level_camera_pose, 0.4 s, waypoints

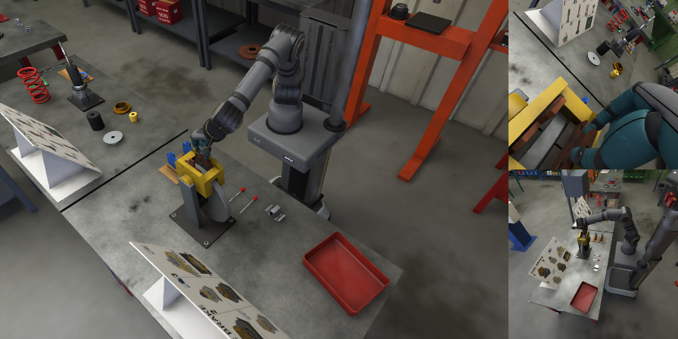R -153 691 689, 0 100 0, -75 0 66, 7, tips 13 26 104, 13 54 105, 5 37 59. Base. Camera 987, 0 74 67, 100 0 0
R462673422500600500425500566007t500500500i500500500m500500500 B500500500

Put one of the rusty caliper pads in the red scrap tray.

R462669422500600500425500566000t504530485i506468484m500500496
